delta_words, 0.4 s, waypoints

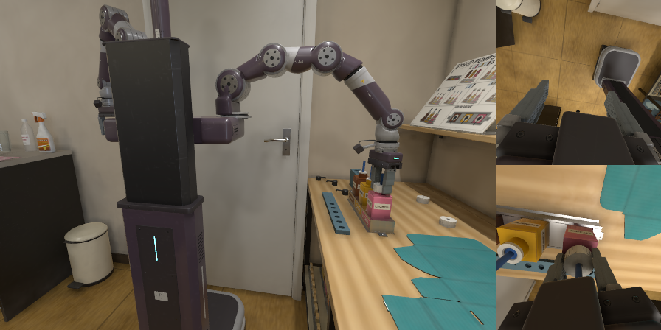R 442 251 727, 0 100 0, 15 -1 -99, 43. L -643 94 1103, 0 100 0, 98 0 -19, 94. Base. Camera 394, 0 23 97, 100 1 0

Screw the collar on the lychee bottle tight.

R away 1 tipaway 1 cw 22 close 8 L right 0 B500500500
